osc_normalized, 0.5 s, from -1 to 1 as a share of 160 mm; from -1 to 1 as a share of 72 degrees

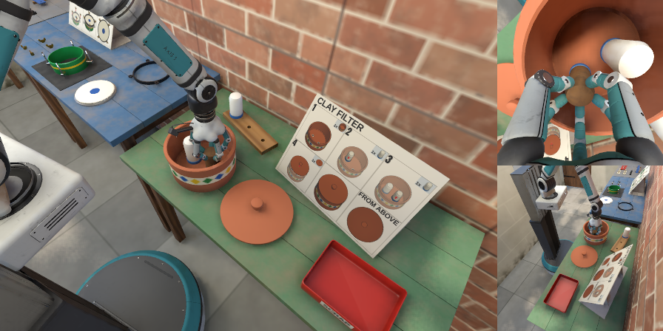R 493 -187 119, -1 -1 -100, 99 -14 0, 41, tips 0 -28 145, 27 -9 146, 17 23 146, -17 23 146, -27 -10 146. Base. Camera 14 -579 805, 55 29 -78, 47 -89 0

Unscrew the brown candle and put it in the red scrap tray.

[-0.001, 0.004, 0.002, 0.007, 0.003, 0.782, 0.67, 0.000, 0.000, 0.000, 0.000, 0.000, 0.000, 0.000, 0.000, 0.000, 0.000, 0.000, 0.000, 0.000, 0.000, 0.000, 0.000, 0.000, 0.000]
